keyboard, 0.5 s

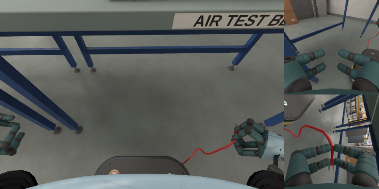R 299 452 135, -76 41 50, -20 -88 43, 2, tips 19 -8 108, 19 11 108, -19 11 108, -19 -10 107. L -362 387 145, 66 34 67, 71 0 -70, 26, tips 19 21 109, 19 -21 109, -19 -21 109, -19 21 109. Base. Head 0 57. Camera 925, 0 84 54, 100 0 0

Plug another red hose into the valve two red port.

R> d25 r56 s5 i9 q1 j1 x2
